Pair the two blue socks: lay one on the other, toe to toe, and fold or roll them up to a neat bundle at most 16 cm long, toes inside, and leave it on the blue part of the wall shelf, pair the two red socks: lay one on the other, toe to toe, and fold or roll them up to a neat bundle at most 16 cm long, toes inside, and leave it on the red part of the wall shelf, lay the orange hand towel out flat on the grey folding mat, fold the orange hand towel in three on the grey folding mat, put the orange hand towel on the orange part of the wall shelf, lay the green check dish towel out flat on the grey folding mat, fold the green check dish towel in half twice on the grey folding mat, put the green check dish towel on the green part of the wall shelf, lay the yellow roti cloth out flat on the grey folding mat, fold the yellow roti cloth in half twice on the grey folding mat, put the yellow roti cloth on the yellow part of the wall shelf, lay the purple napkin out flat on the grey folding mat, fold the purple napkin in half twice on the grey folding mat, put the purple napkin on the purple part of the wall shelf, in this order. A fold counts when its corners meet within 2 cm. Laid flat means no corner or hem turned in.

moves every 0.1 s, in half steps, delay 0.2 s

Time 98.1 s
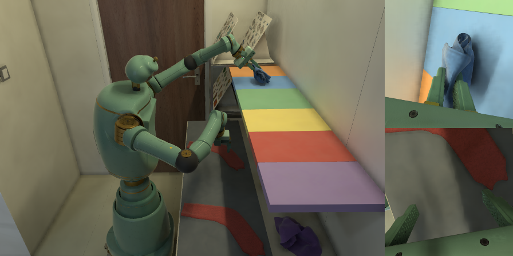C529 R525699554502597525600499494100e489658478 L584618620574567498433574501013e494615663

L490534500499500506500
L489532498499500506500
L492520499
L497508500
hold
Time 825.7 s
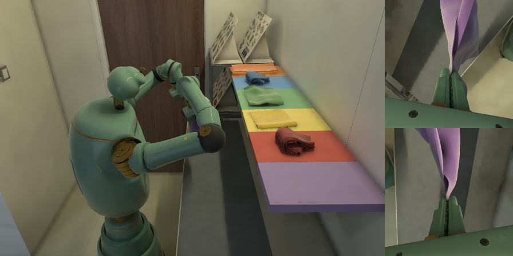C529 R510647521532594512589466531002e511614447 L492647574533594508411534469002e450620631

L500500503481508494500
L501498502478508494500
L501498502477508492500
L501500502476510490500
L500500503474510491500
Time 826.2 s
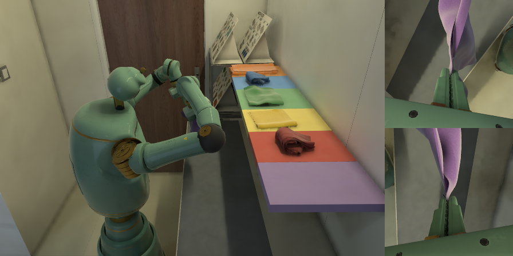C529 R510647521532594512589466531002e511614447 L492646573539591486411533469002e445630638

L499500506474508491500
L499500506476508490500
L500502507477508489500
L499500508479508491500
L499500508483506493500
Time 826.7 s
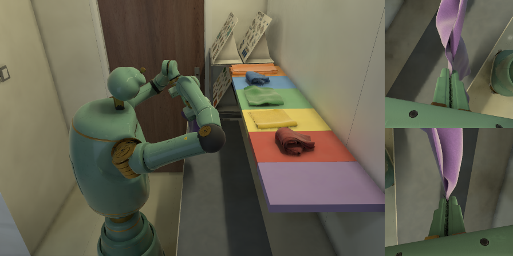C529 R510647521532594512589466531002e511614447 L493647573544582463411533469002e440646643

L499498508490504497500
hold
hold
hold
hold
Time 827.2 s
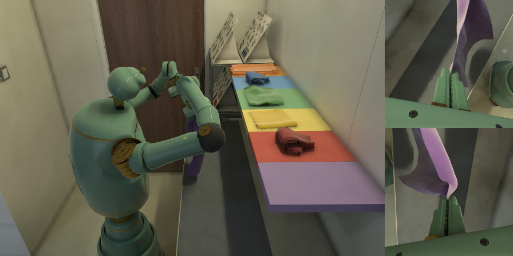C529 R510647520532594510589466531002e511614447 L492647575544577455411533469002e436651644

hold
hold
hold
hold
hold
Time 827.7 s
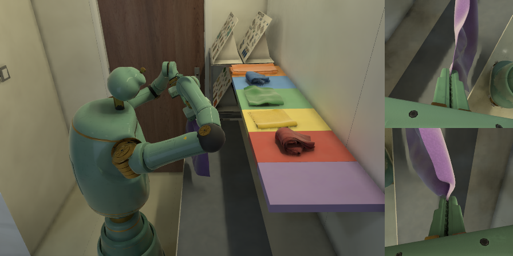C529 R510647520532594510589466531002e511614447 L492647575545577455411533469002e436651644

hold
hold
hold
hold
hold
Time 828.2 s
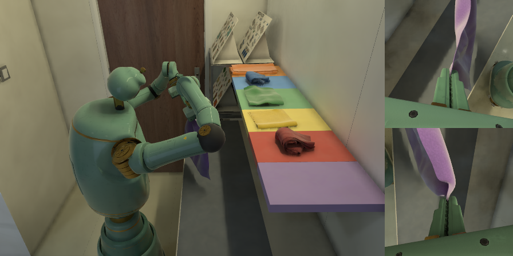C529 R510647520532594510589466531002e511614447 L492647575545577455411533469002e436651644

hold
hold
hold
hold
hold
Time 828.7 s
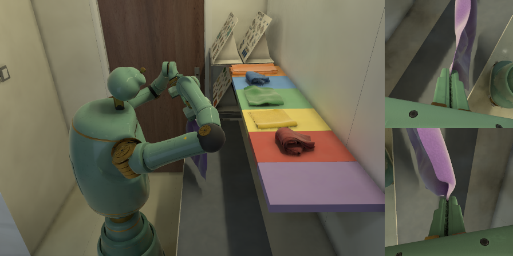C529 R510647520532594510589466531002e511614447 L492647575545577455411533469002e436651644

hold
hold
hold
hold
hold
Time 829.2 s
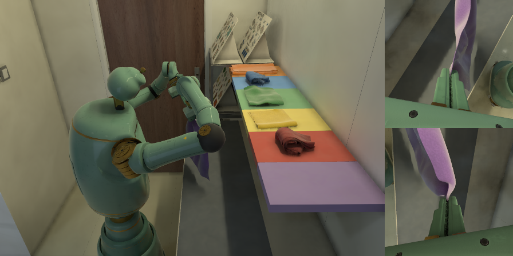C529 R510647520532594510589466531002e511614447 L492647575545577455411533469002e436651644

hold
hold
hold
hold
hold
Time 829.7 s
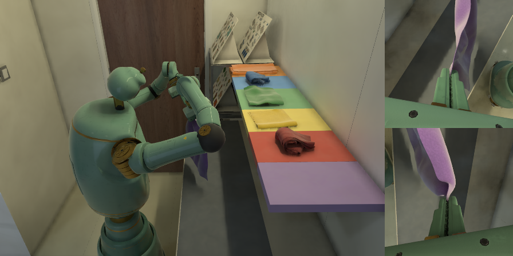C529 R510647520532594510589466531002e511614447 L492647575545577455411533469002e436651644

hold
hold
hold
hold
hold
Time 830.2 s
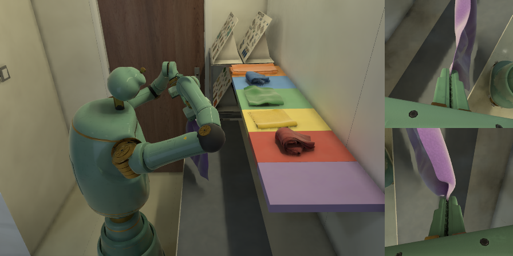C529 R510647520532594510589466531002e511614447 L492647575545577455411533469002e436651644

hold
R499500498 L500500500508496501500
R500500497 L498500501516494506500
R502500496 L498500501520492508500
R502498496 L498502504523490508500
R502498496 L496502505526490509500
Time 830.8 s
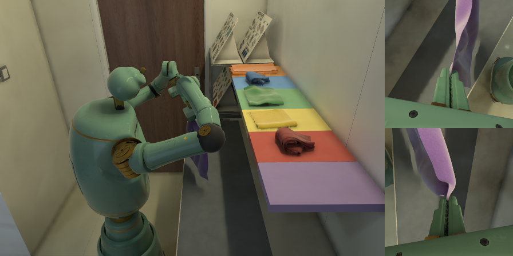C529 R510647520532594510589466531002e511614447 L492647575544582462411533469002e439645644

R501500494 L496500505527490510500
R501500494 L495498503527490510500
R501498494 L496496505529490509500
R499498496 L497496507526490509500e518452477
R499498496 L497498507523492508500
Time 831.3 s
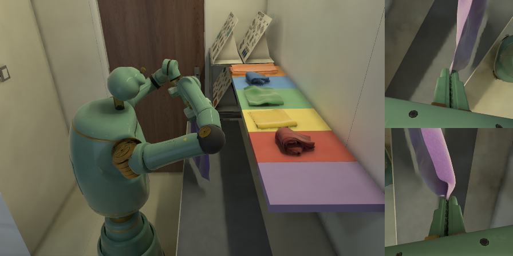C529 R511647519532594510589466531002e510614445 L492647576538592488411533469002e443629639

R499500496 L498498504522492506500
R499500496 L497496502519492506500
L497496502512496503500
hold
hold
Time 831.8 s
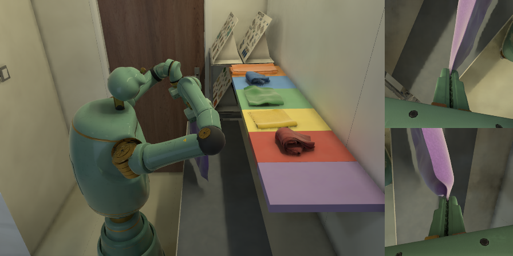C529 R511647517532594510589466531002e510614444 L491647578532594511411534469002e446619634

hold
hold
hold
hold
hold
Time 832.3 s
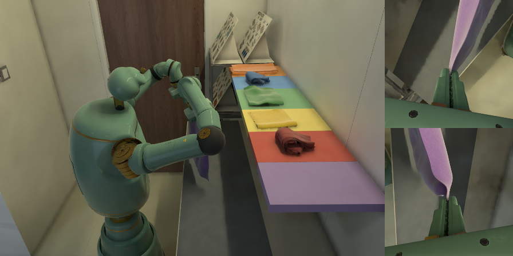C529 R511647517532594510589466531002e510614444 L491647578532594511411534469002e446618634

hold
hold
hold
hold
hold
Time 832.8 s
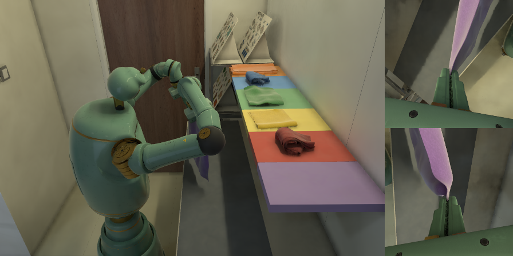C529 R511647517532594510589466531002e510614444 L491647578532594511411534469002e446619634

hold
hold
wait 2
B495500494
B483499481
B469499465
